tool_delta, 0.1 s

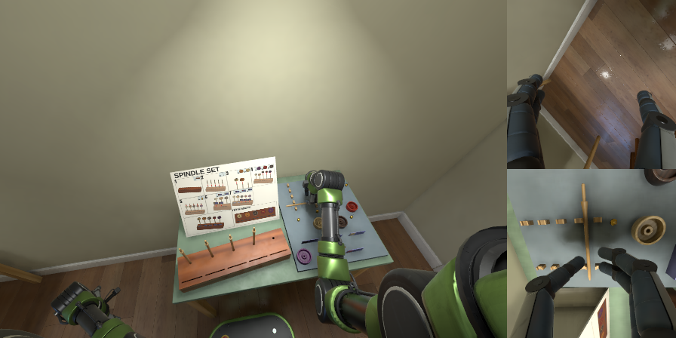R 246 759 498, 2 100 6, 21 5 -98, 18, tips 0 -18 146, 12 17 147, -12 17 146. L -595 976 123, -33 91 25, 67 42 -61, 126, tips 0 75 145, 12 -74 147, -12 -74 147. Base. Head -9 49. Camera 1657, 0 75 66, 100 0 0

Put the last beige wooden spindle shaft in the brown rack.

R505489510495497505501i500500500m500500500 L500500500 B500500500
